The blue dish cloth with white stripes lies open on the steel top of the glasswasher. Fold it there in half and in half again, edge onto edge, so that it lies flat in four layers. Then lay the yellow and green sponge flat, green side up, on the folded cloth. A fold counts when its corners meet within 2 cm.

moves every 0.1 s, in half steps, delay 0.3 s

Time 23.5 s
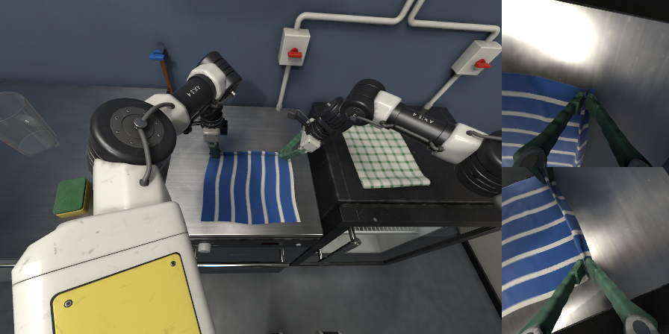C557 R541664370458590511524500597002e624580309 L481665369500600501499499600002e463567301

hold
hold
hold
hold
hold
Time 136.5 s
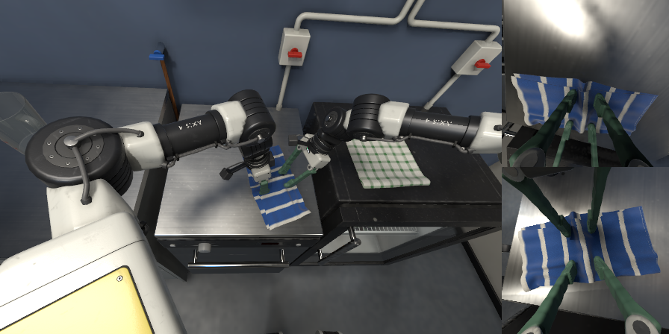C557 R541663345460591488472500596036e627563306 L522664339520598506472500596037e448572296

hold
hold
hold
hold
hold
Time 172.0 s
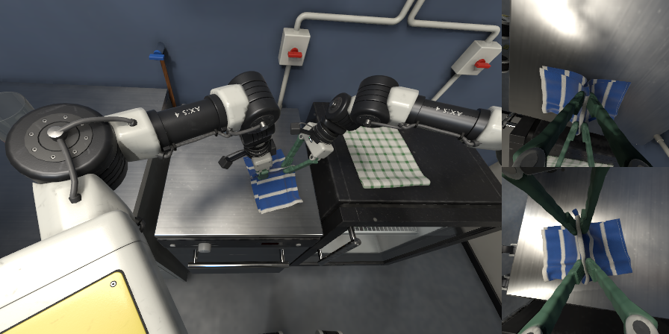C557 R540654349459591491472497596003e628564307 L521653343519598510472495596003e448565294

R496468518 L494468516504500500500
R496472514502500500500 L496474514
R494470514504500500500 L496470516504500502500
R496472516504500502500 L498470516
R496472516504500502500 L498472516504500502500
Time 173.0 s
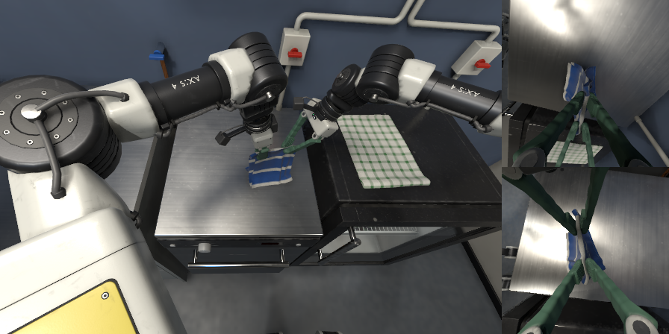C557 R538637357457590496472490595003e624556304 L519637351517597516472489595003e451553292

R498480510502500502500 L498482512502500502500
R498482510 L496484510502500500500
R496484508502500500500e490502498 L496484508502500500500
R496486508e492504500 L496486506502500500500e502488494
R498490506502500500500e494502500 L498490504
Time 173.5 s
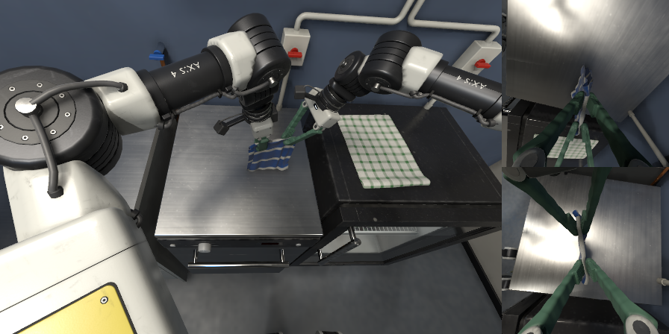C557 R537631360456590499472488595003e622553303 L518631355516597518472487595003e452550292

hold
hold
hold
L500500500
hold
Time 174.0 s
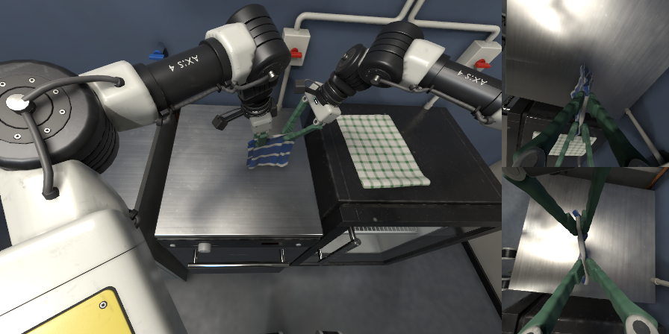C557 R536628361456590500472486595003e620553302 L517628356516597519472486595003e453548291

hold
hold
hold
hold
hold
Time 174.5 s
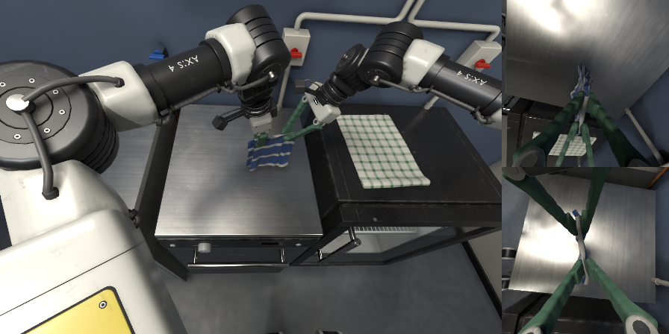C557 R536628362456590500472486595003e620553302 L517628356516597519472486595003e453548291

hold
hold
hold
hold
hold
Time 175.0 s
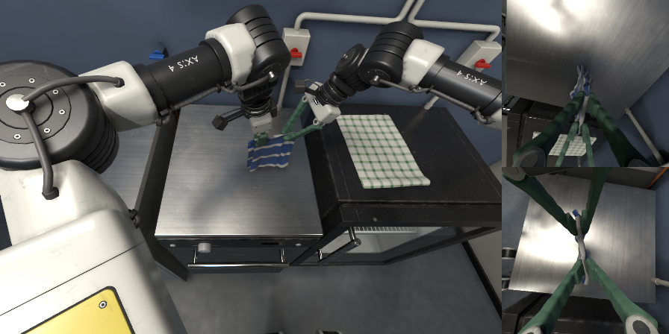C557 R536628362456590500472486595003e620553302 L517628356516597519472486595003e453548291

hold
hold
hold
hold
hold
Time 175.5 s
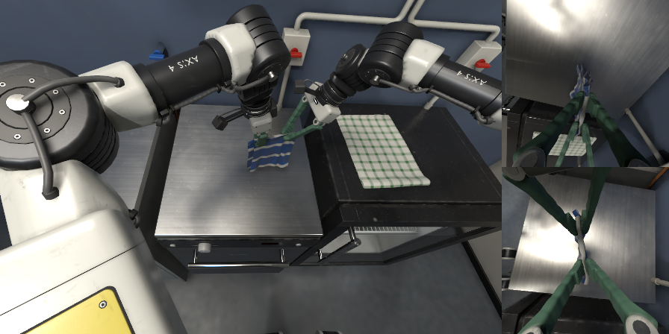C557 R536628362456590500472486595003e620553302 L517628356516597519472486595003e453548291

hold
hold
hold
hold
hold
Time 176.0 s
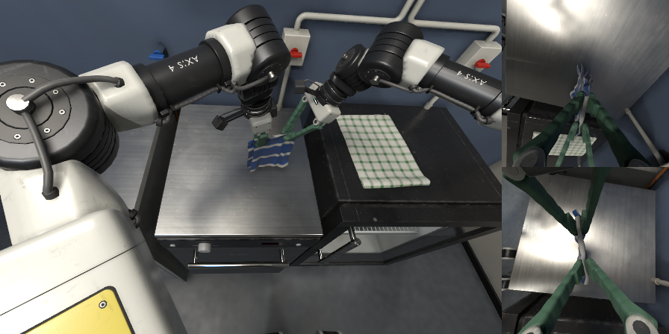C557 R536628362456590500472486595003e620553302 L517628356516597519472486595003e453548291

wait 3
R504506490502500500500 L502506488502500502500
R508512478504500502500 L506512478504500502500
R510514472506500502500 L508514472506500502500
R512516470506500502500 L508514468508500502500
R510516466508500502500 L508516464510500502500
R508516464510500504500 L510518462510500502500
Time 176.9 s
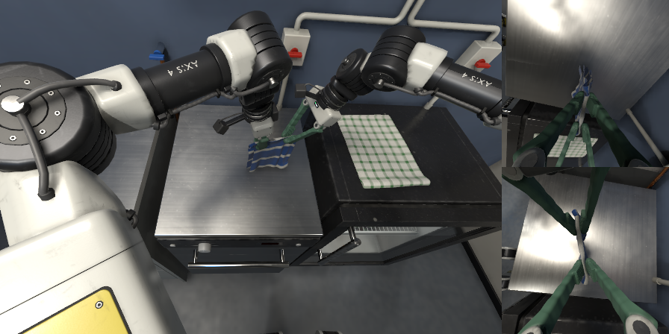C557 R537630359456590501472485595003e625553303 L518630354515597521472484595003e452549290

R510518464510500504500 L510518466510500502500
R510518466510500504500 L508516470508500502500
R508520472510498502500 L506518472508500502500
R506520474508498502500 L506520474508500502500
R506520474508500502500 L506522476508500502500
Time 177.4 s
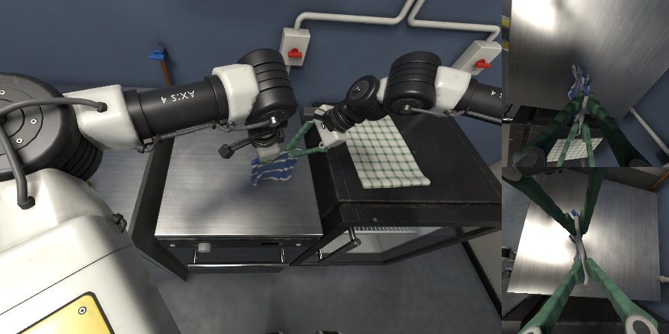C557 R540634350453588510473476593003e640555304 L521634344513595530473474593003e447551289

R506520476510500502500 L506522476510500504500e508498504
R506522480510500504500 L506522478510500504500
R506524480510500504500 L506520480510500502500
R506524480510500502500 L506524480510500502500
R504522482510500502500 L504524482510500504500
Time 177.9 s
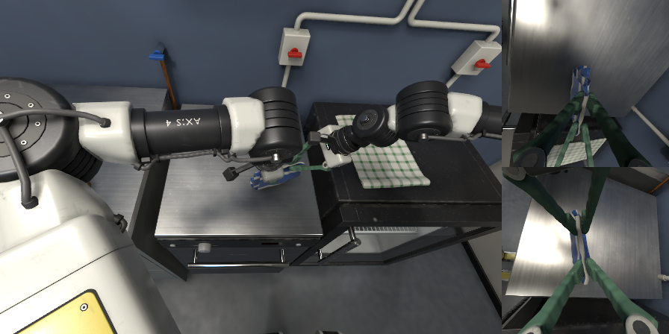C557 R542640343451585518473466590003e649558305 L522640337511592538474466590003e447552289

R506522482510500504500 L504522484510500504500
R506522482510500504500 L504522484510500504500
R506522482510500502500 L506524482510500502500e530488508
R506522482510500502500 L506522482510500502500e536476506
R504520482508500502500 L504518480510500504500e538484510
